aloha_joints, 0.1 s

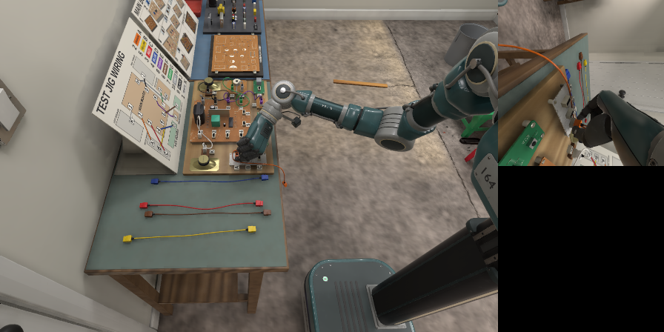R joints -3 23 25 85 -100 75 42, 486 -341 824, 75 3 -67, -1 100 3, 3, tips 16 34 124, 16 60 125, 7 45 62, -10 43 56, -22 42 51. Torso joints 777. Base. Camera 478 207 1550, -3 -57 -82, -100 3 1
[-0.052, 0.406, 0.435, 1.486, -1.753, 1.313, 0.725, 0.04, 0.016, 0.034, 0.124, 0.016, 0.060, 0.125, 0.007, 0.045, 0.062, -0.010, 0.043, 0.056, -0.022, 0.042, 0.051, 0.777, 0.000, 0.000, 0.000]

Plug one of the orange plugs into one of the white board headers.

[-0.053, 0.405, 0.437, 1.488, -1.752, 1.314, 0.725, 0.02, 0.016, 0.034, 0.124, 0.016, 0.060, 0.125, 0.007, 0.045, 0.063, -0.010, 0.043, 0.055, -0.021, 0.041, 0.051, 0.777, 0.000, 0.000, 0.000]
